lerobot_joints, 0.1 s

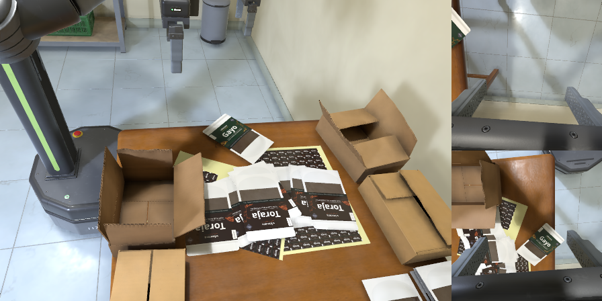R joints 3 58 124 64 -110 31, 363 -406 325, 0 0 -100, 0 100 0, 110. L joints 60 -21 32 -5 -89 30, 605 -84 235, 0 0 -100, 0 100 0, 110. Torso joints 880. Camera 319 -962 648, 22 63 -74, 97 -20 12
{"right_j1.pos": 2.9, "right_j2.pos": 57.7, "right_j3.pos": 124.5, "right_j4.pos": 63.9, "right_j5.pos": -110.0, "right_j6.pos": 31.3, "right_grip.pos": 100, "left_j1.pos": 60.2, "left_j2.pos": -21.2, "left_j3.pos": 32.1, "left_j4.pos": -4.5, "left_j5.pos": -89.5, "left_j6.pos": 30.5, "left_grip.pos": 100, "t1.pos": 880.0}

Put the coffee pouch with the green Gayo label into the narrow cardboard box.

{"right_j1.pos": 3.6, "right_j2.pos": 54.9, "right_j3.pos": 123.5, "right_j4.pos": 60.8, "right_j5.pos": -111.2, "right_j6.pos": 28.7, "right_grip.pos": 100, "left_j1.pos": 60.4, "left_j2.pos": -21.2, "left_j3.pos": 31.8, "left_j4.pos": -4.4, "left_j5.pos": -89.3, "left_j6.pos": 30.5, "left_grip.pos": 100, "t1.pos": 879.9}
